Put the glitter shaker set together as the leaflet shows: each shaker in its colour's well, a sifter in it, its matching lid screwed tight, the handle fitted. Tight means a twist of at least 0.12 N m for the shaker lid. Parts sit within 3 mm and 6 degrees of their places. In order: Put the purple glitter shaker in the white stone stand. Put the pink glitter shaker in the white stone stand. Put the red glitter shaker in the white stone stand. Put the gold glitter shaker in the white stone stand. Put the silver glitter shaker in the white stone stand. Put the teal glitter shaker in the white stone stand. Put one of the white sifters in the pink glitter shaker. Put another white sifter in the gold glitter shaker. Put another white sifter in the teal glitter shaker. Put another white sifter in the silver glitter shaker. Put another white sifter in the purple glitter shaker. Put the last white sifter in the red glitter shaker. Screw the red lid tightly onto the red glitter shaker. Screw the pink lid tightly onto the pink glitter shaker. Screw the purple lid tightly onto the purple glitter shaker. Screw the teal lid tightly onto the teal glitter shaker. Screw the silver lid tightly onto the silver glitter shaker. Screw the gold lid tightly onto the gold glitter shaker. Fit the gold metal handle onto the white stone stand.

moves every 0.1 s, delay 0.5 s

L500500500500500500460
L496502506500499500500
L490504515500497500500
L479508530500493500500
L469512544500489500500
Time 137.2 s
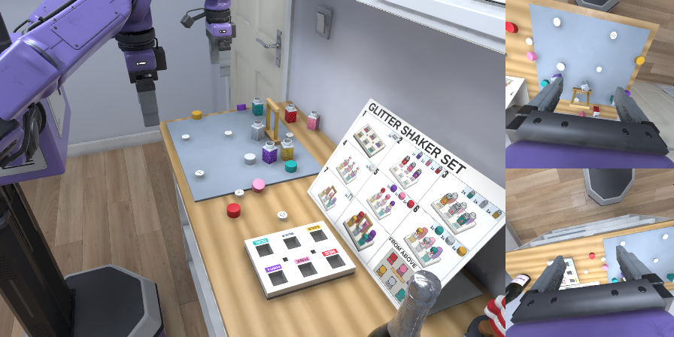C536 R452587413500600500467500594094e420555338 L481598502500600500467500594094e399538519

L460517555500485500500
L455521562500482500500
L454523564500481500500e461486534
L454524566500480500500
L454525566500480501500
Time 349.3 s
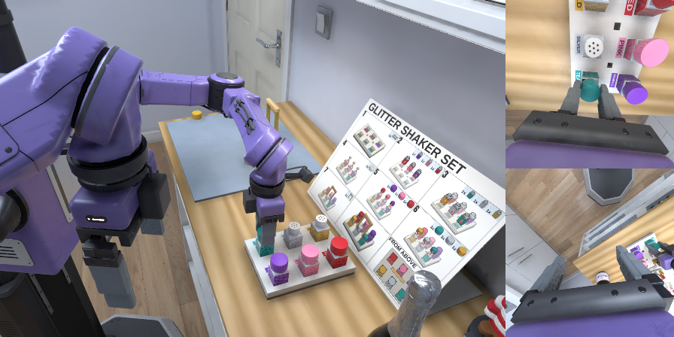C536 R470587318500600500510500600094e411555263 L511648387500600500500500400033e486603466

L501501499500577500500
L501501499499577500500e492525491
L501501499499572500500
L500501499499566500500e489529487
L500501499500551500500e487531484
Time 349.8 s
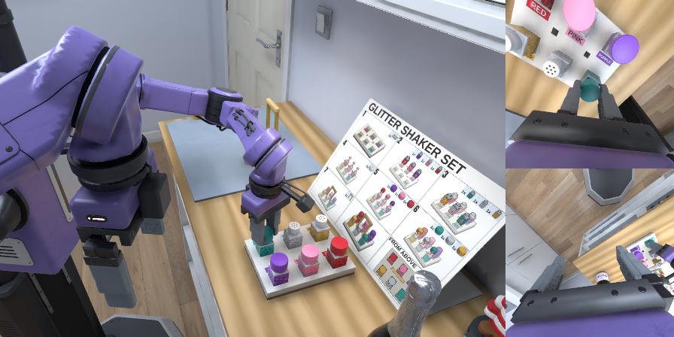C536 R470587318500600500510500600094e411555263 L511648387500600501414500449033e484612464

L500501499500532500500
hold
hold
hold
hold
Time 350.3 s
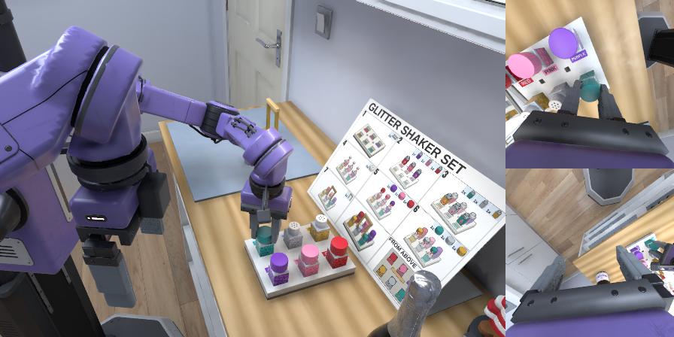C536 R470587318500600500510500600094e411555263 L512648386500600501410500544034e481621459

L500501500500501500514
L500501500500501500513
hold
L500500500
L500498500
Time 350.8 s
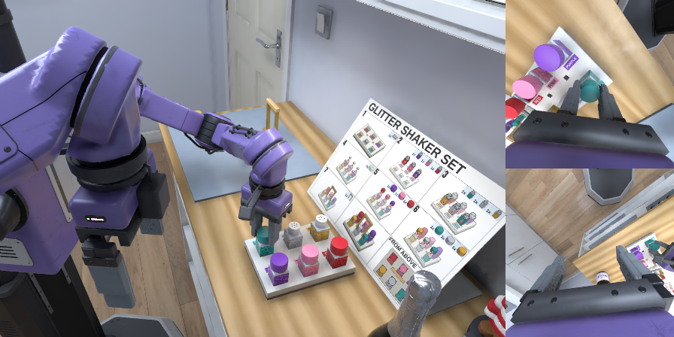C536 R470587318500600500510500600094e411555263 L511648386500600500420500560034e480624457

L500489501
L501478502500498500509
L500470510500491500500
L498468521500481500500
L496471541500468500500e503468545
L495476559499456500500
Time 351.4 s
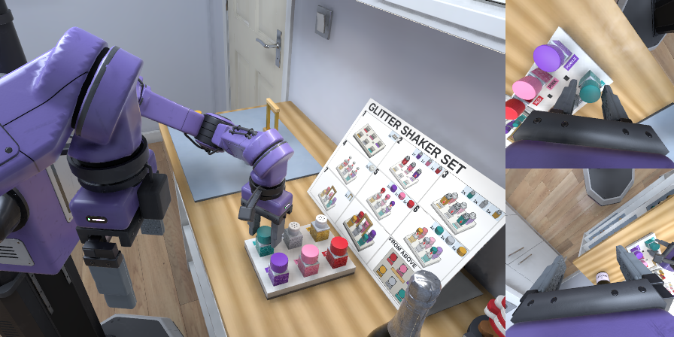C536 R470587318500600500510500600094e411555263 L511648386500600500421500561047e480624458

L493485572500445500500
L491492579500437501500e473468578
L491500581500433501500e463469578
L492505582500431501500e455474572
L492510581500430501500e448480565
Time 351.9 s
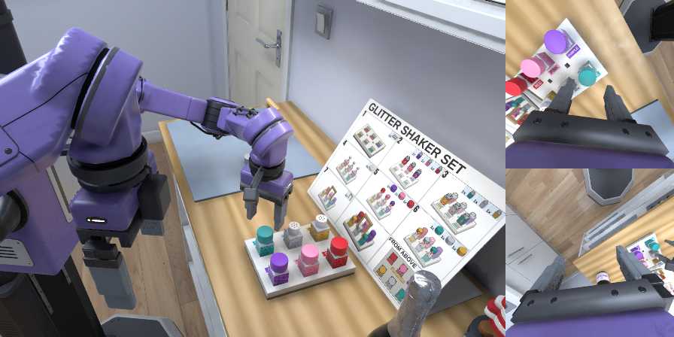C536 R470587318500600500510500600094e411555263 L511638393501600501409500542056e483612470

L491515579500430501500e442485559
L491519578500430501500
L491521576500431500500
L492523575501433500500
L492525574501437500500
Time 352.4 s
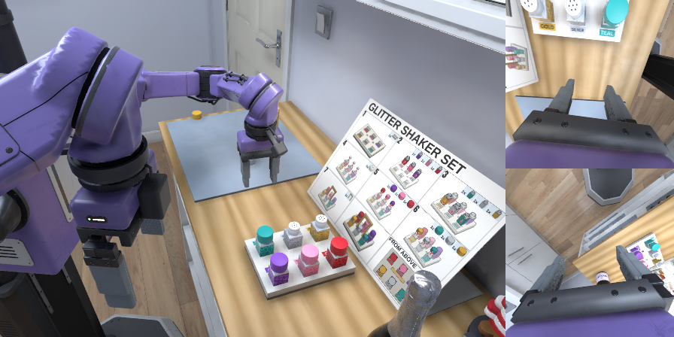C536 R470587318500600500510500600094e411555263 L508636425500600500409500459056e469602499

L492527571501444500500
L493527565500453500500
L494523552500465500500
L496517538500476500500
L498510522501486500500
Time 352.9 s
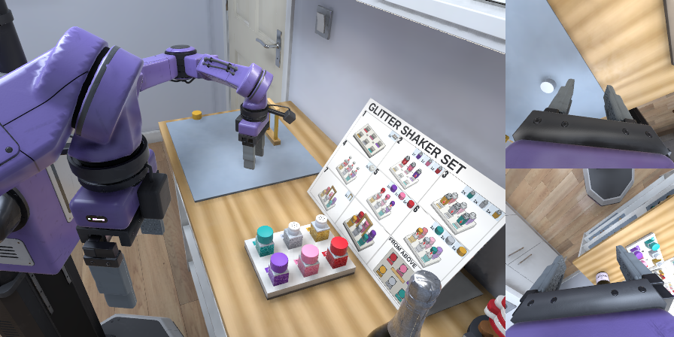C536 R470587318500600500510500600094e411555263 L505643455500600499480500402056e445595517

L499505511
hold
L500500501500500500500
hold
hold
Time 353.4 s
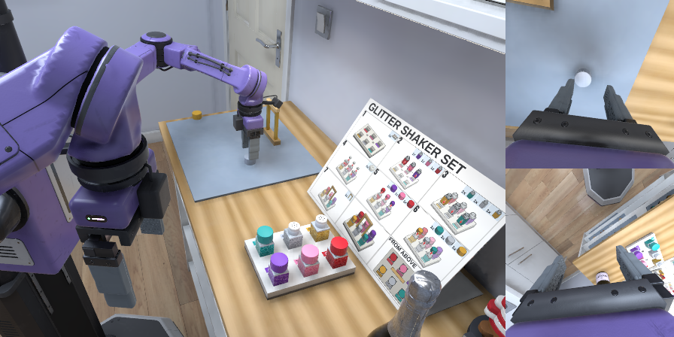C536 R470587318500600500510500600094e411555263 L502653477500600499535499406056e431590521

hold
L500509500
L500518501
L500523500
L500521500
L500514499
hold
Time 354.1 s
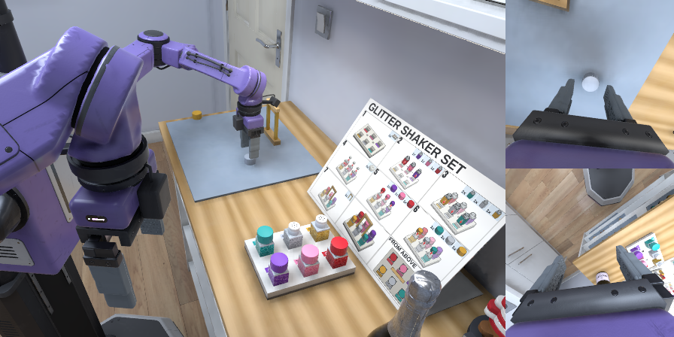C536 R470587318500600500510500600094e411555263 L502653479500600500538500408056e431590521

L499503500
L499501500500500500460
L499500500500500500460
L500500500500500500460
L500500500500500500490
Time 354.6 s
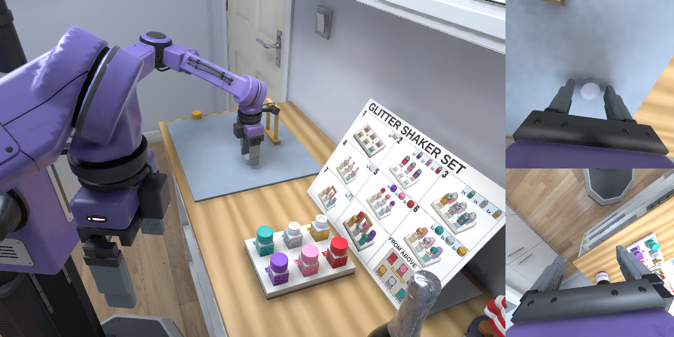C536 R470587318500600500510500600094e411555263 L502661479500600500538500408056e432591521

L500500500500500500490
L500500500500500500490
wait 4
L501491495500494500500
L503483488500486500500
L508475474500471500500
L512472462500456500500
L516471450500444500500e539514487
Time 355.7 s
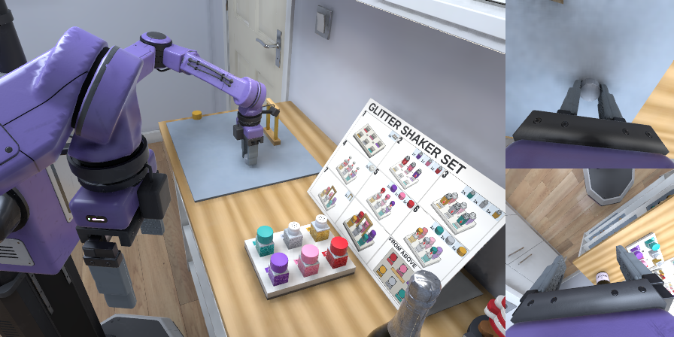C536 R470587318500600500510500600094e411555263 L502661479500600500538500408033e432591521

L517472445500436500500e546516482
L516474444500432500500e547515479
L515477446500430500500
L513480448500430500500
L512483450500430500500
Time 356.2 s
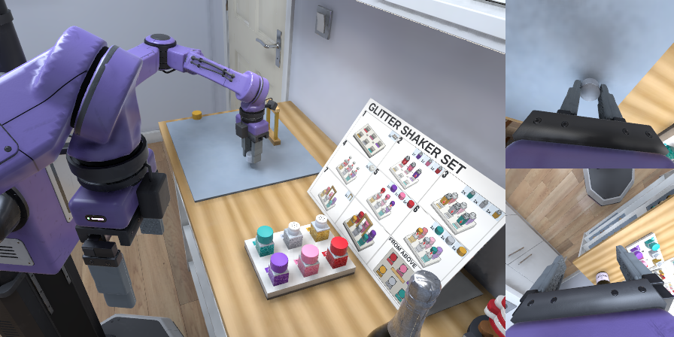C536 R470587318500600500510500600094e411555263 L505653469500600500572500431033e439593519

L512486452500430500500e538494475
L513488452500430500500e538492471
L514489452499430500500e535490471
L515488451499430500500e536486466
L515490451500430499500e533484466
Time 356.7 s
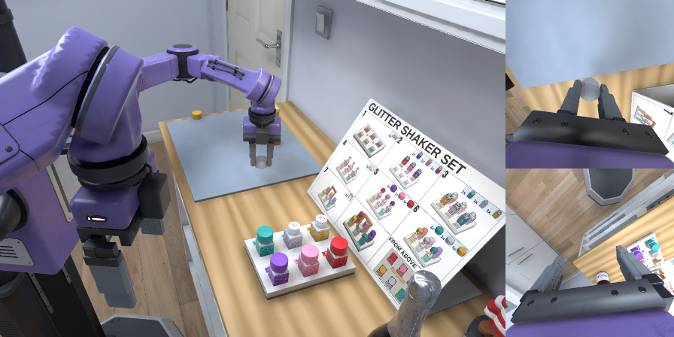C536 R470587318500600500510500600094e411555263 L511644447500600500599500517033e457596510

L516491451500430499500e532483464
L515494451500430499500e529482461
L516496451500430499500e526480460
L515499449499430499500e524481458
L516501449499431499500e522482455
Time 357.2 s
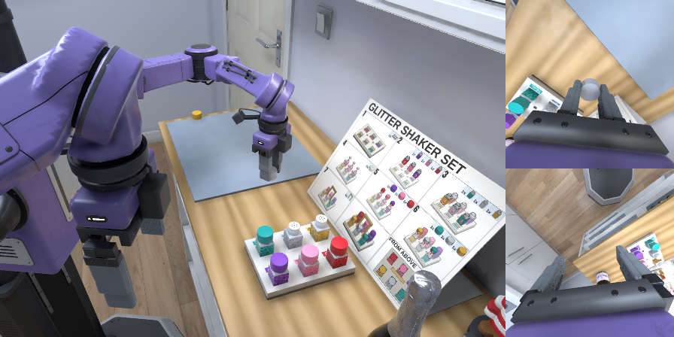C536 R470587318500600500510500600094e411555263 L517639427500600500543500590033e472592498

L516504449499435499500e519484454
L516507452499442499500e516486454
L513509460499454499500e512492461
L509510471499466499500e508492470
L504508483499480500500
